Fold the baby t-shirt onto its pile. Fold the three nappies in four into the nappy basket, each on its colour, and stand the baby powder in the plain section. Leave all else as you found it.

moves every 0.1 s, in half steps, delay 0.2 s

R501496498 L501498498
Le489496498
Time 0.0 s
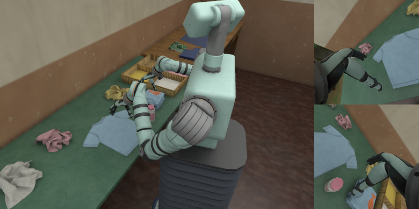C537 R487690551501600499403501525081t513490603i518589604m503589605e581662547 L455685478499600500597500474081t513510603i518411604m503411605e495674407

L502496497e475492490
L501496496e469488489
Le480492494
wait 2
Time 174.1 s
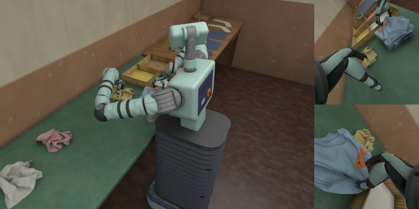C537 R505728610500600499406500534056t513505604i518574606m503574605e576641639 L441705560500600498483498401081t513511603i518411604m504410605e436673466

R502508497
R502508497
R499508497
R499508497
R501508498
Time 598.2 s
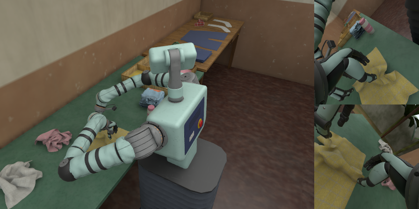C537 R413733501500600500449500414035t513515604i518563605m503563605e488672550 L440726482500600501467501406038t513486605i518436605m504436605e418684390

R529486508500516500500 L503498478500480500500t500492499i500505499m500503499
R535486512500518500500 L502500479498482499500t500498500i500501500m500501500
R546488514500518500500 L502502479497482501500t500495499i500504499m500502499
R553492514498518499500 L502502479499480502500t500502500i500498500m500499500
R559492513498518499500 L502502482500480500500
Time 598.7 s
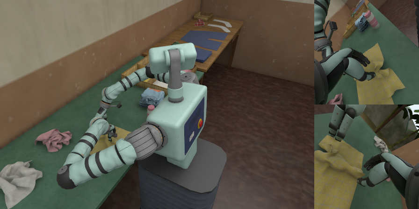C537 R420728504500600501436500423035t513515604i518563605m503563605e493664558 L440727476500600500486500401028t513480604i518441605m504440605e419684382

R559492513501520498500 L502502482500482500500i500498501
R556494510501520498500 L502504482500482500500
R554496506498518499500 L502504482500482500500
R553500507498518499500 L504502483500482500500
R553502507501518498500 L504504483500482500500
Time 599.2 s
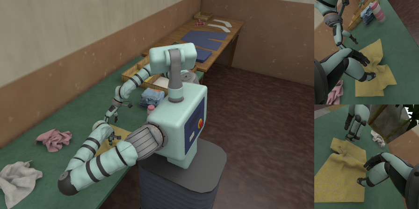C537 R436727507500600500423500436035t513515604i518563605m503563605e505658567 L440728471500600500504500400030t513482604i518439606m504439605e422686376

R549504507501518498500 L505506482500484500500
R547508506500518500500 L505506482499484502500
R549512507500518500500 L504506483499484502500
R549516507498518499500 L504510483500484500500
R549520507498518499500 L505510482500484500500
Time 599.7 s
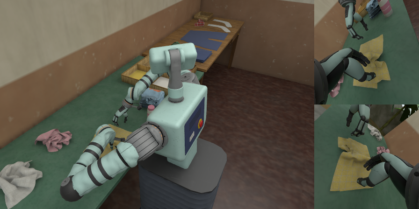C537 R449729510500600500413500451035t513515604i518563605m503563605e516660572 L440730466500600500520500402030t513482604i518439606m504439605e425688372

R545520504500516500500 L507512483500486500500
R535514502501512498500 L506510487500488500500
R524510500501510498500 L504506491500492500500
R513504499 L502502497500496500500
hold
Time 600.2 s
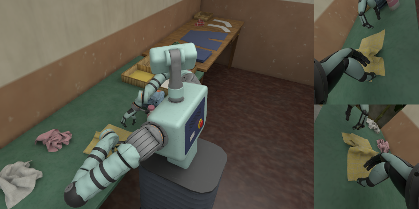C537 R460734511501600500407500464035t513515604i518563605m503563605e526667575 L441733462500600500533500406030t513482604i518439606m504439605e428692368

L501498498
hold
R503498499t500502500i500498500m500498500
R503506499t500504500m500499500 L503504499
R503514499t501513498i500492499m500496499 L503512499
R503520499t500501500i500499500m500499500 L502520501
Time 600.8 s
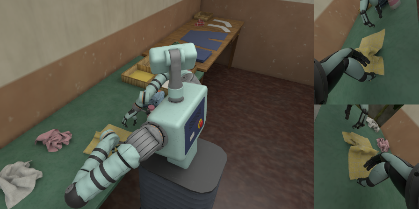C537 R461734511501600500406501465035t513515604i518563605m503563605e527668575 L441734462500600500534500406030t513482604i518439606m504439605e429693368

R503524499t501509498i500493499m500496499 L502526501
R501528498t500495501i500502501m500500501 L501528503
R502528497t500496501 L501528503
R504528498 L502530501
R505528496501500503500i500502500m500501500 L502528501
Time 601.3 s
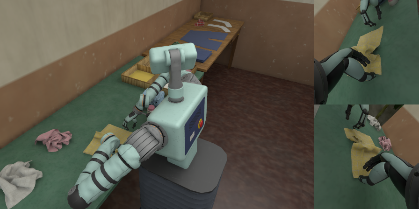C537 R461741511501600500406501465022t513524603i518557605m503559604e528672574 L441740463500600500534500406030t513482604i518439606m504439605e431696368

R502522497 L500520500501498503500
R501512498e495504497 L503512499
R501504498e494498498 L503506499500500500500
R501500498
hold
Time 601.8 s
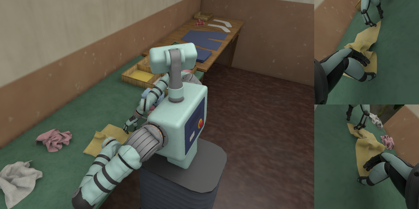C537 R462748511500600500406500465030t513518605i518560605m503561605e528677572 L441747463499600500535500406030t513482604i518439606m504439605e434700368

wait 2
R501498498 L501498498
R501500498 L501500498
R503502499 L501502498
R503502499 L500502500
R501502498 L502502501
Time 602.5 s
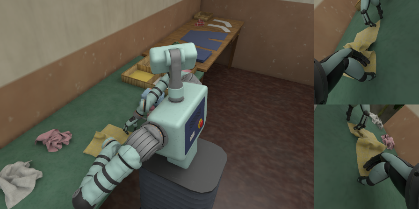C537 R462748511500600500406500465030t513518605i518561605m503561605e528678572 L441748463500600500534500406030t513482604i518439606m504439605e434700368

R501502498 L503502499
R501502498 L501502498
L501502498
hold
L501504498
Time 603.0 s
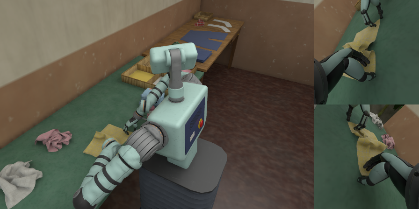C537 R462749511500600500406500465030t513518605i518560605m503560605e528678572 L441749463499600501534501406030t513482604i518439606m504439605e435700368

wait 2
Rm500501501
Rt500506500i500495500m500496500 Lt500495500i500505500m500504500
L501502498
Ri500495500m500495500 Li500505500m500504500
Rt500506500i500495500m500496500 Lt500496500i500506500m500504500
Rt500507499i500495500m500496500 Lt500497500i500506500m500504500
Ri500495500m500495500 Lt500497500i500506500m500504500
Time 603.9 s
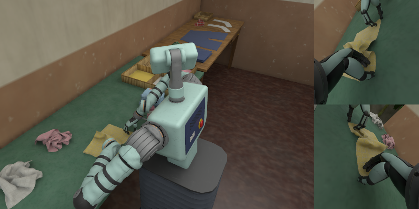C537 R462749511500600500406500465024t513520605i518556605m503557605e528678572 L441749464499600501534501406023t513478604i517443605m504443605e435700368

Rt500508499i500495500m500495500 Lt500497500i500506499m500504500
Ri500495500m500495500 Lt500497500i500507499m500504500
R503500499t500504500i500495500m500495500 L502502497t500496500i500506500m500504500
Rt500504500i500494500m500495500 Lt500496500m500504500
R503502499t500504500i500494500m500495500 Lt500496500i500505500m500504500
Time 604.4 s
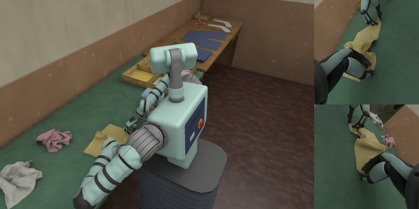C537 R461749511500600500406500465010t513527604i518550606m503550605e528678572 L441749463499600501534501406012t513474604i517450605m504448605e435700368

R503502499t500504500i500494499m500495500 Lt500496500i500506499m500505500
Rt500504500i500493498m500495500 Lt500496500i500506499m500505500
Rt500505500m500495500 Lt500495500i500505499m500505500
Rm500495500 Lt500495500i500504499m500505500
Rt500504499i499498499m500499499 L501502498t500494500m500505500
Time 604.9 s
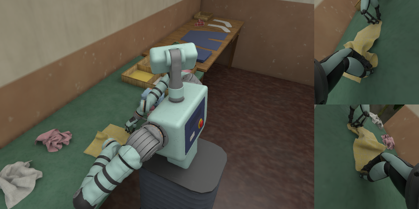C537 R462749511499600500406499465000t513531605i518543606m503543605e528678572 L441749463499600501534501406001t513470605i517457605m504455605e435700368

Rt501509497i499494498m500497498 Lt500496500i500503499m500505500
Rt501513496i499491497m501496498 Lt500493498i499505498m500501499
Lt500488496i499509497m500503498
Rt501512496 Lt501486495i499510496m500503498
hold
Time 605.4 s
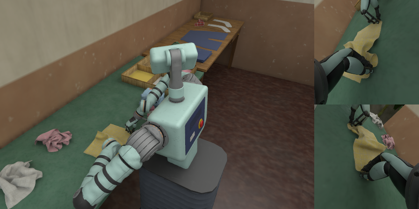C537 R462749511500600500406500465000t513532605i518542605m503541605e528678572 L441749463500600500534500406000t513468606i518457606m504460606e435700368

Rt501513496m500495498 L500502500
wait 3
R503494499t502520492i498487494m500493496 L500492500t502480492i497513494m500503498
R504486498499500497500t503529485i497481490m501490494 L500484500t503471485i496519490m501506496
R502474497t504532484i497479489m501489494 L497472501t504469484i495521489m501507496
R502466497t504531484m502489494 L498464499
